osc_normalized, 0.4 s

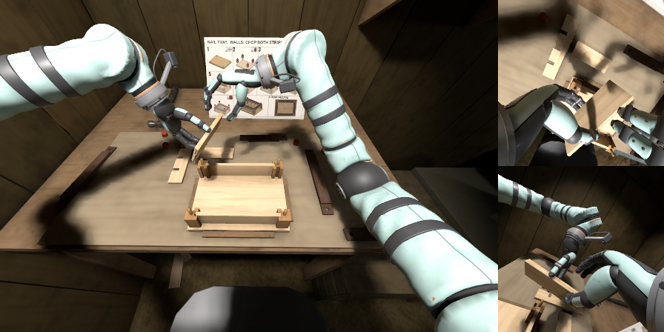R 505 73 235, -23 47 -85, 24 88 42, 40, tips 12 13 105, 20 66 106, 5 66 106. L 465 113 190, -24 -88 -42, -10 -41 91, 44, tips 13 -9 104, 20 -66 105, 6 -66 105. Base. Head 1 42. Camera 154 2 463, 63 1 -77, 1 -100 0

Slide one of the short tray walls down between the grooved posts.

[-0.025, 0.027, -0.066, -0.001, 0.001, -0.021, 0.26, -0.001, 0.039, 0.000, 0.000, -0.038, 0.000, 0.000, -0.032, 0.000, 0.000, 0.000, 0.000, 0.000, 0.000, 0.000, 0.27, 0.000, 0.000, 0.000, 0.000, 0.000, 0.000, 0.000, 0.000, 0.000, 0.000, 0.000, 0.000, 0.000, 0.000]
